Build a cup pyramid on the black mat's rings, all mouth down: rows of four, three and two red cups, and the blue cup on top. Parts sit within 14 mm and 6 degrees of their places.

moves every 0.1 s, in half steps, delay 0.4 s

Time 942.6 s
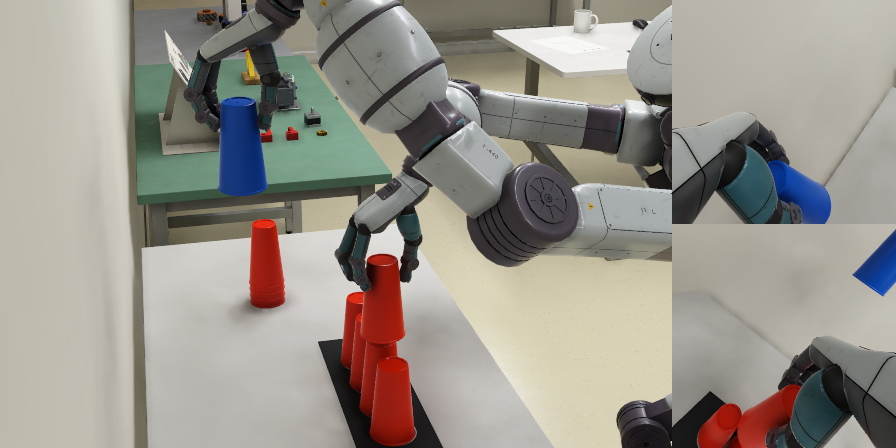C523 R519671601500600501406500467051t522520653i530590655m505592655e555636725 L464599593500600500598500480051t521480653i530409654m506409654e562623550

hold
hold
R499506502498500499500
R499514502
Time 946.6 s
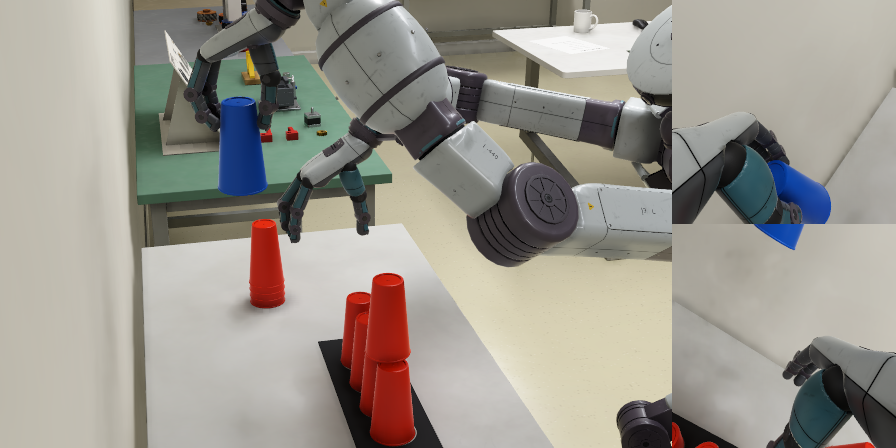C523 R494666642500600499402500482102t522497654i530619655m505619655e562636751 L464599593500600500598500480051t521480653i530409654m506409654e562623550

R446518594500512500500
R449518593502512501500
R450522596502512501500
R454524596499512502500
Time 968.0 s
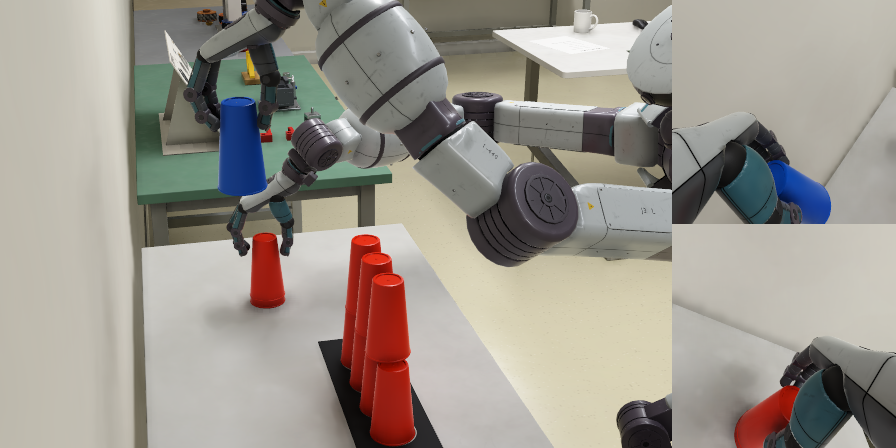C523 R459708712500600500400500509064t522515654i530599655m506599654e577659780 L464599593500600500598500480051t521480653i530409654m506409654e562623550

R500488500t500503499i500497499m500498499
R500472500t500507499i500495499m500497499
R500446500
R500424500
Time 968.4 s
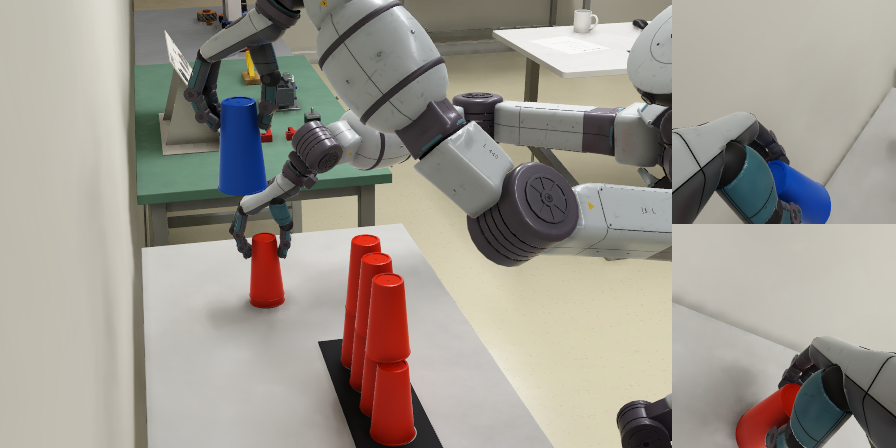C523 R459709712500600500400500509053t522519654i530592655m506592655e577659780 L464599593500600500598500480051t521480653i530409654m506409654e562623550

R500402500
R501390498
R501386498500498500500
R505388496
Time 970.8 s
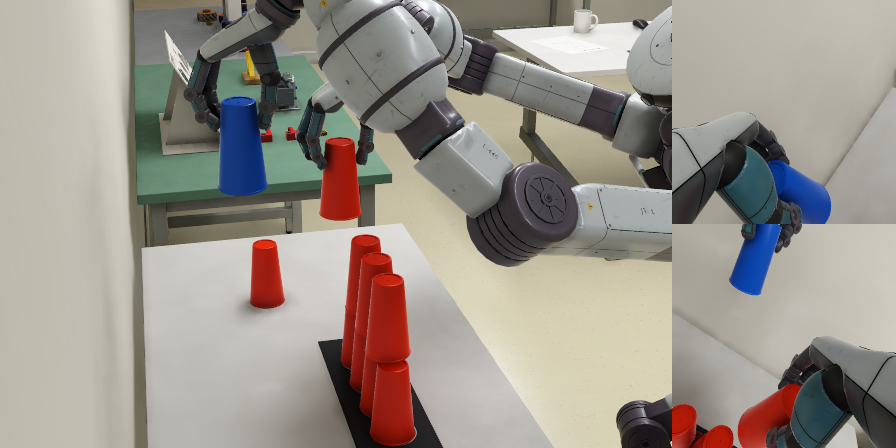C523 R502635646500600500403500478051t521520653i530591654m505591654e567621756 L464599593500600500598500480051t521480653i530409654m506409654e562623551

R533514406498492499500
R526516419498494499500
R516516442
R509510464
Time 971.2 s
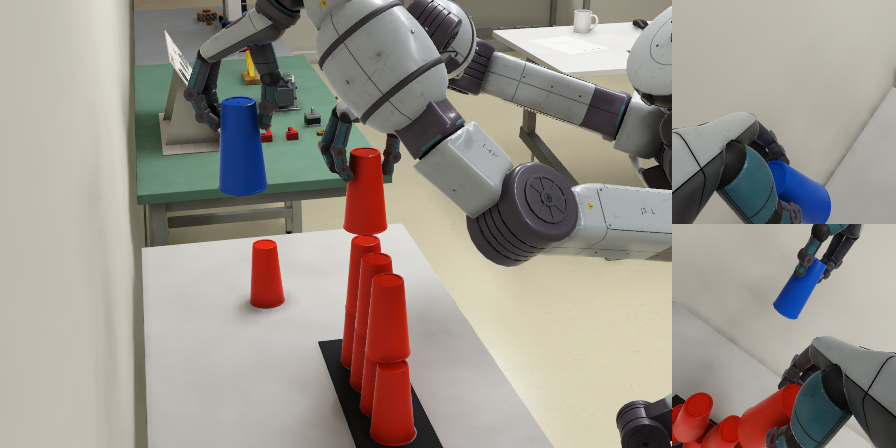C523 R512634625500600500405500470051t521520653i530591654m505591654e563617742 L464599593500600500598500480051t521480653i530409654m506409654e562623551

R504506484
hold
hold
R499500502500498500500
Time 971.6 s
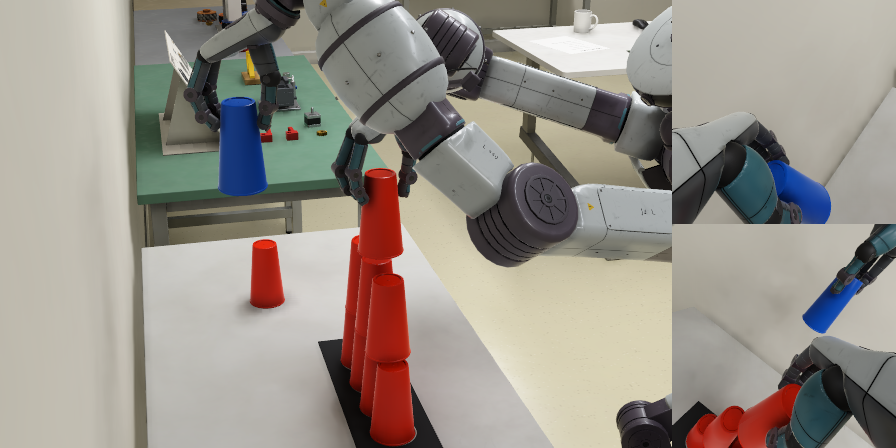C523 R517637610500600500406501467051t521520653i530591654m505591654e560616729 L464599593500600500598500480051t521480653i530409654m506409654e562623551

R500500500
hold
hold
R501506503t502506500i499497500
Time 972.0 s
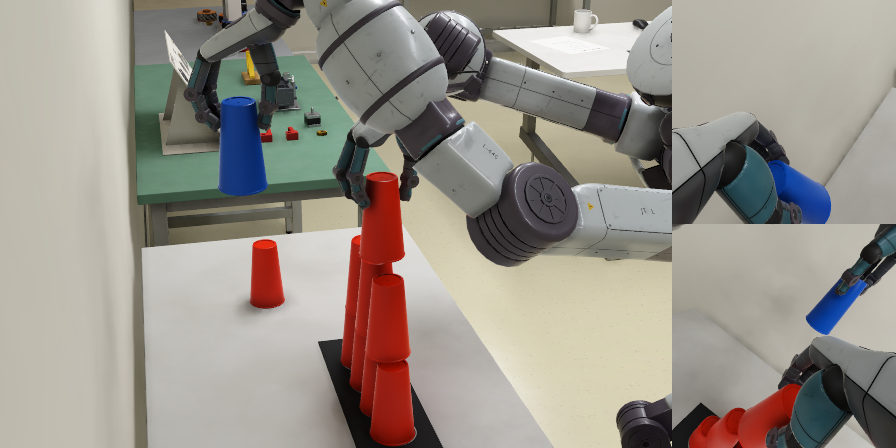C523 R517637609500600500406500467051t521520653i530591654m505591654e559616727 L464599593500600500598500480051t521480653i530409654m506409654e562623551

R501514503
R499522502
R498524504
R498522504
R499518502t499505499
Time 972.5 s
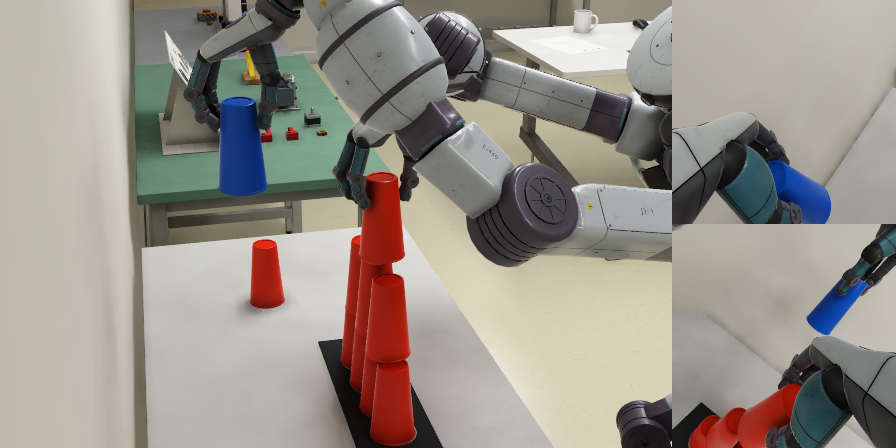C523 R517638609500600500406500466051t522520653i530591654m505591654e559617727 L464599593500600500598500480051t521480653i530409654m506409654e562623551

R501514498
R501510498
hold
R500502500
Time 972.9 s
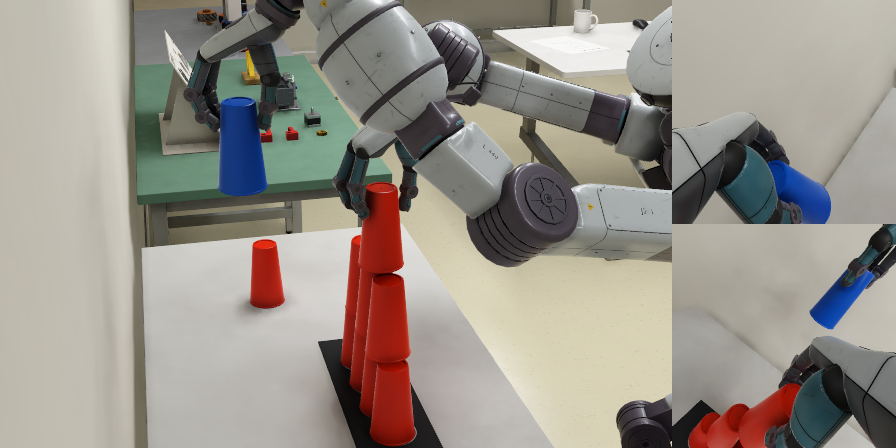C523 R517643609500600500406500466051t523520654i530591655m505591654e559619729 L464599593500600500598500480051t521480653i530409654m506409654e562623551

hold
hold
Rt500503500i500498500m500499500
R500500500t500501500i500500501m500500501
Rt500499500i500501500m500501500
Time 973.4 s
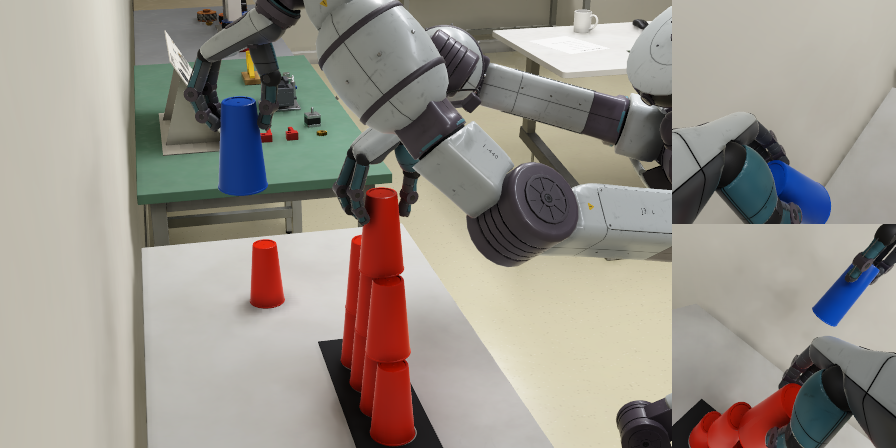C523 R517644609500600500406500466052t522519653i530592655m505592655e559620729 L464599593500600500598500480051t521480653i530409654m506409654e562623551

Rt500499500
Rt500499500i500501499m500501499
Rt500499500i500502500m500502500
R500498500t500495500i500506500m500506500
R500492500t500492500i500510500m500510500
R500482500t500490500i500512500m500512500
R502470501t500490500i500512500m500512500
R502450501t500489500i500511500m501511500
R499436502t500489500i500511500m501511500
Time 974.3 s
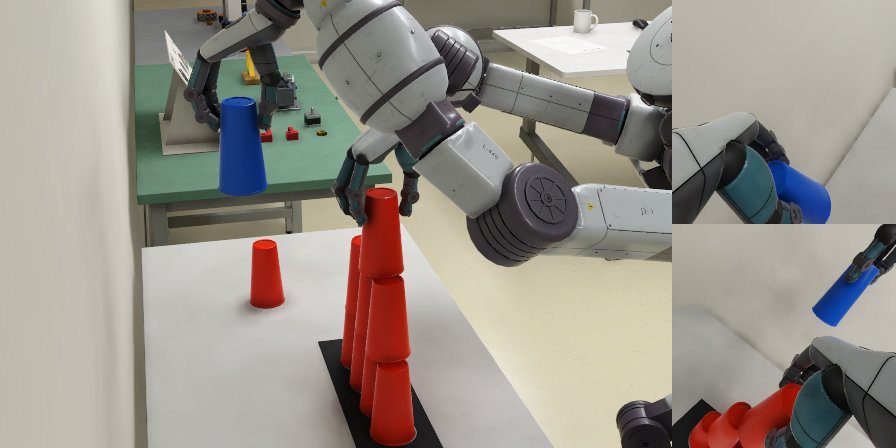C523 R517644609500600500406500466060t522516653i530596655m505596654e559620729 L464599593500600500598500480051t521480653i530409654m506409654e562623551

R491444516499502502500t500490500i500510500m500510500
R482466533499504502500t500494500m500507500
R467496560500506500500t500499500
R455520578500506500500
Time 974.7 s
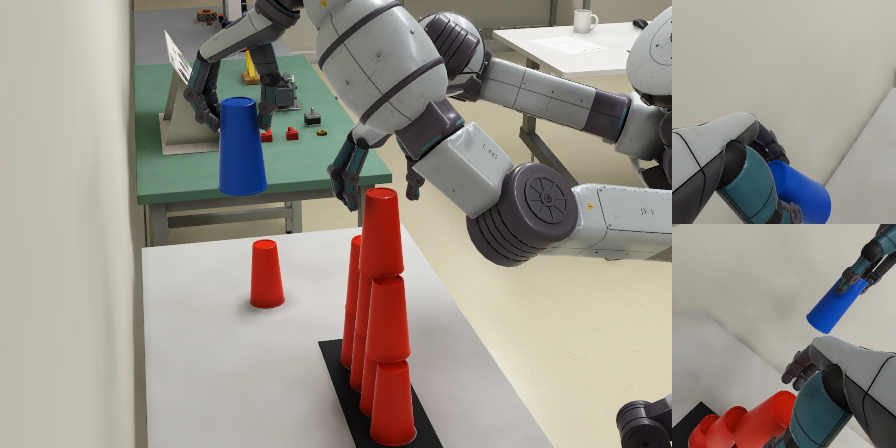C523 R517636609500600500406500466087t522503653i530611655m506611654e559617728 L464599593500600500598500480051t521480653i530409654m506409654e562623551

R448538590500508500500
R449546593500508500500
R451550589500510500500
R452552588500510500500
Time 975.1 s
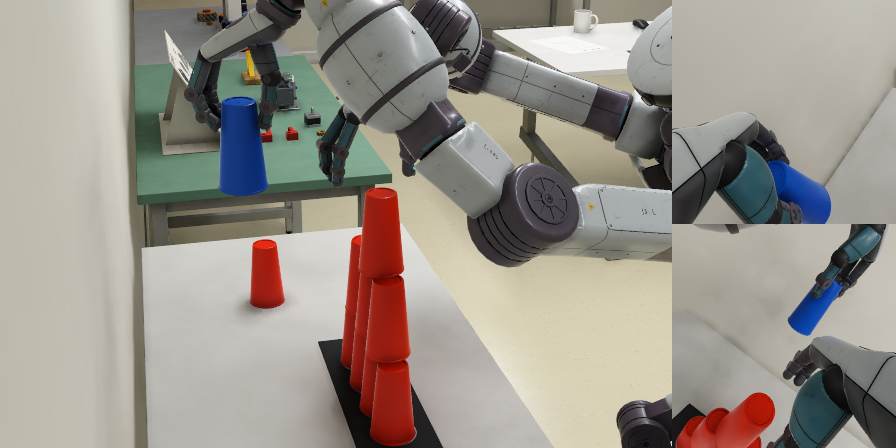C523 R512631618500600500405500469103t522496653i530619655m506619654e561614732 L464599593500600500598500480051t521480653i530409654m506409654e562623550

R452552588502512501500
R451554589503512499500
R451554589500512500500
R451554589500512500500
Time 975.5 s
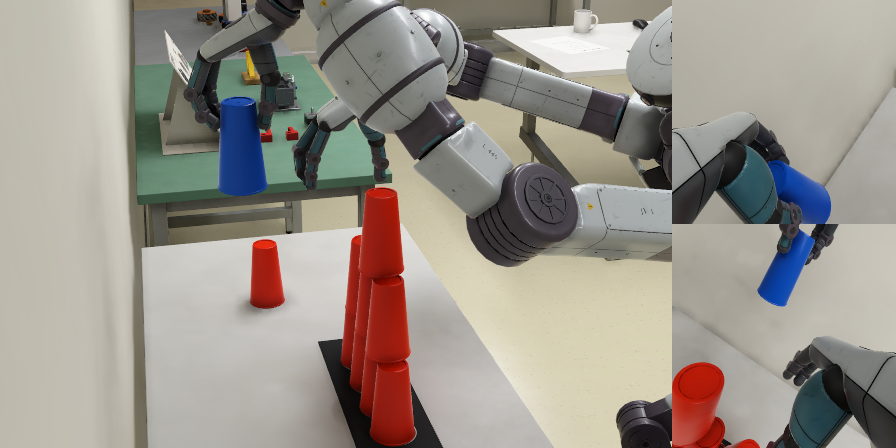C523 R501641637500600499403500475102t522497653i530619655m506619654e563621746 L464599593500600500598500480051t521480653i530409654m506409654e562623551

R451554589500514500500
R452552588500514500500
R452552588500512500500
R452552588502512501500
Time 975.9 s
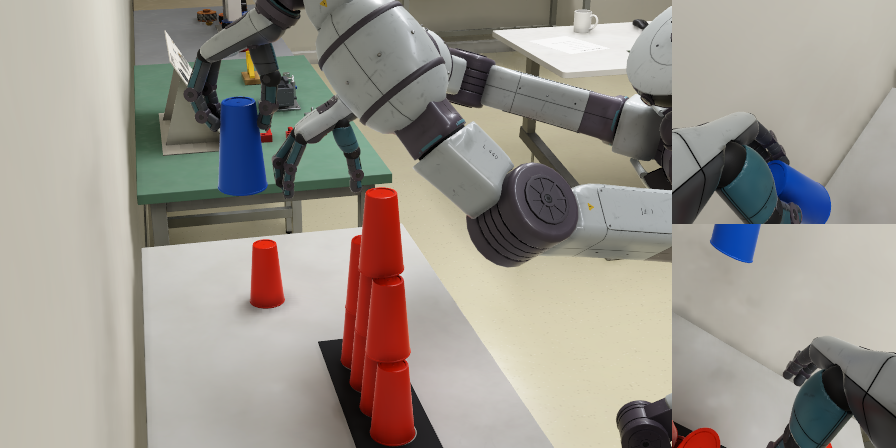C523 R491652656500600500401500484102t522497653i530619655m506619654e566629759 L464599593500600500598500480051t521480653i530409654m506409654e562623550

R451554589502512501500
R451554589500512500500
R452556588499512502500
R453556586501512503500
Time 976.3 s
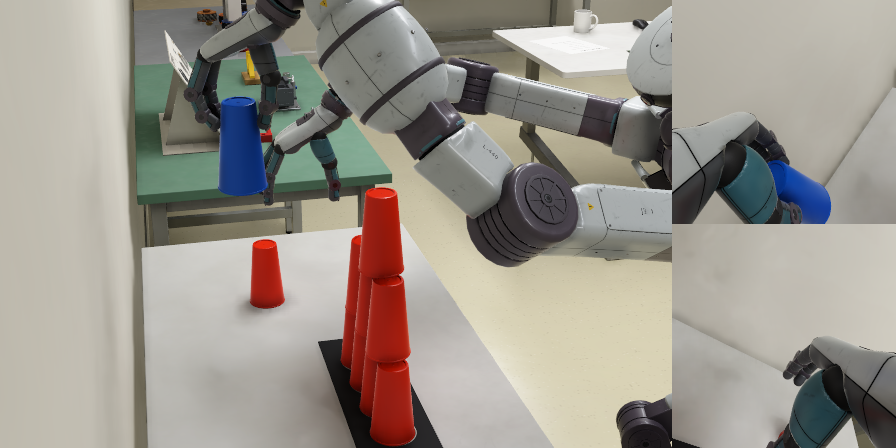C523 R480664675500600500400500493102t522497653i530619655m506619654e570636768 L464599593500600500598500480051t521480653i530409654m506409654e562623551

R454562584502510501500
R456564581500508500500
R461568570500508500500
R470564554501506503500
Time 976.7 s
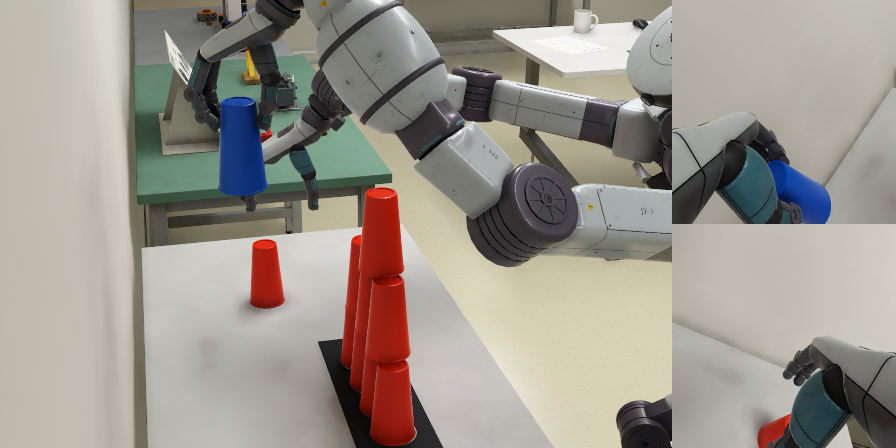C523 R470675694500600500400500502102t522497653i530619655m506619654e574643775 L464599593500600500598500480051t521480653i530409654m506409654e562623550

R482552533501504503500
R491534516
R498516504
hold
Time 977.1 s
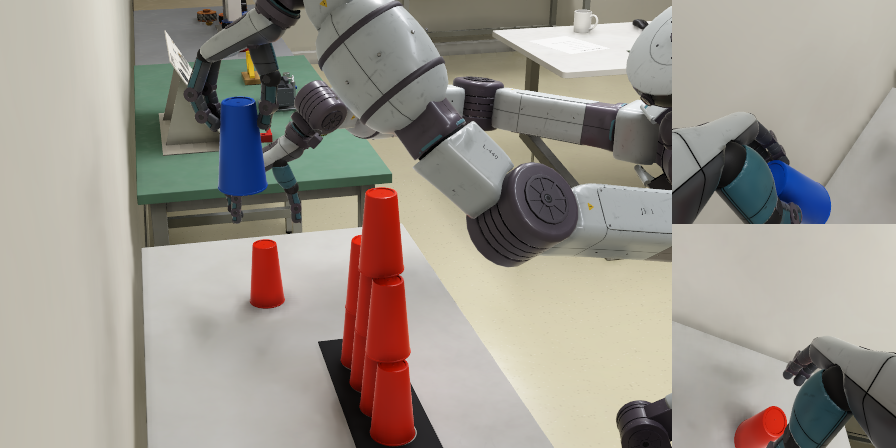C523 R461689709501600500400501508102t522497653i530619655m506619654e576649779 L464599593500600500598500480051t521480653i530409654m506409654e562623550

hold
hold
R498514499t500502500m500498500
R498532499t500505500i500496500m500495500
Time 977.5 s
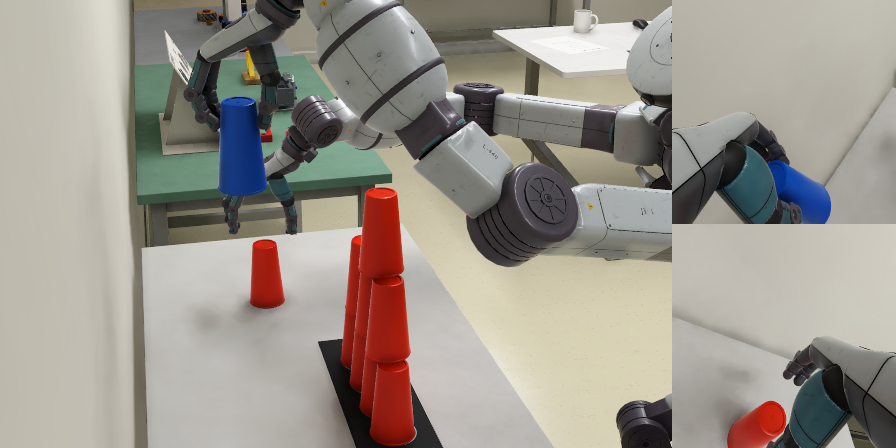C523 R459695713500600500400500509102t522497653i530619655m506619654e577653780 L464599593500600500598500480051t521480653i530409654m506409654e562623551

R498552499t500508500i500493500m500491500
R498560499t499510500i500490500m500489500
R500560500t499511500i500490500m500489500
R500550500t500511500i500490500m500489500
R500534500500500500500t500510500i500490500m500489500
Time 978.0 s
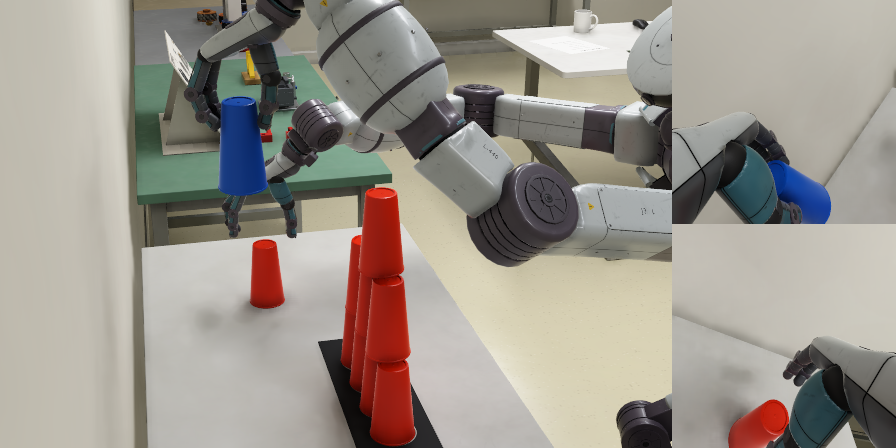C523 R459698712500600500400500509098t522499653i530618655m506617654e577655780 L464599593500600500598500480051t521480653i530409654m506409654e562623551

R500518500t500509500i500489500m500489500
Rt500509500i500489500m500489500
Rt500509500i500489500m500489500
R500500500t500504500i500494500m500495500
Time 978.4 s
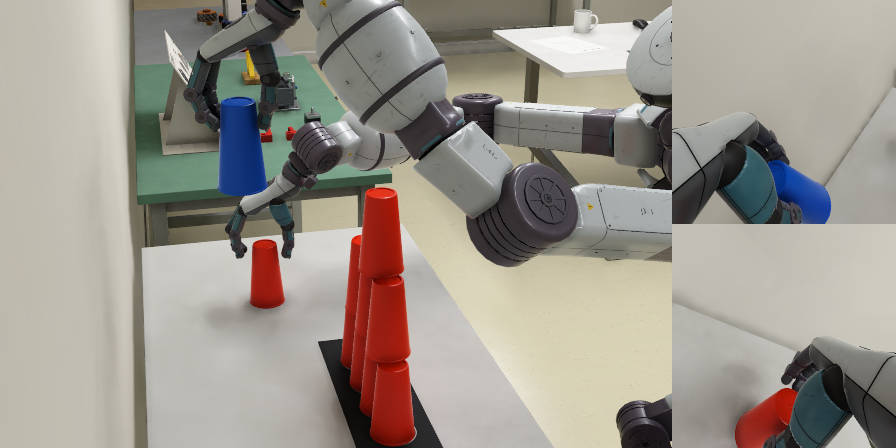C523 R459710712500600500400500509073t521511653i530606655m506604654e577660780 L464599593500600500598500480051t521480653i530409654m506409654e562623551

R500498500t500500499i500499500m500500499
R500488500t500504499i500498499m500500499
R501474498t500505499
R506448494t500507500i500496499m500497500e501468503
